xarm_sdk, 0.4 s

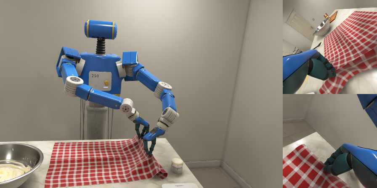R 486 234 88, 0 0 -100, 0 100 0, 0, tips 16 37 125, 22 48 125, 6 50 125. L 686 229 88, 6 0 -100, -29 96 -2, 0, tips 16 -39 125, 21 -50 125, 4 -46 125. Base. Camera 1777 -112 672, -94 24 -23, 22 97 8
right.set_servo_cartesian([486.3, 234.0, 88.3, 179.7, 0.0, -179.9])
right.set_gripper_position(0)
right.move_thumb(15.6, 36.6, 124.9)
right.move_index(21.7, 48.2, 125.0)
right.move_middle(6.2, 49.9, 125.4)
left.set_servo_cartesian([686.0, 228.8, 88.1, -179.0, 3.1, -163.0])
left.set_gripper_position(0)
left.move_thumb(15.5, -38.6, 125.2)
left.move_index(21.4, -50.0, 125.5)
left.move_middle(3.9, -45.5, 124.8)
base.move(0.0, 0.0, 0.0)

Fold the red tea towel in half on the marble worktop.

right.set_servo_cartesian([485.6, 228.7, 110.4, 180.0, -0.6, -179.9])
right.move_thumb(19.9, 73.2, 106.1)
right.move_index(17.6, 25.2, 112.1)
right.move_middle(4.9, 38.0, 118.5)
left.set_servo_cartesian([685.9, 222.9, 110.4, -178.9, 2.9, -163.0])
left.move_thumb(20.1, -76.8, 105.1)
left.move_index(18.3, -26.1, 112.5)
left.move_middle(5.4, -34.3, 118.1)
base.move(0.0, -0.1, 0.0)
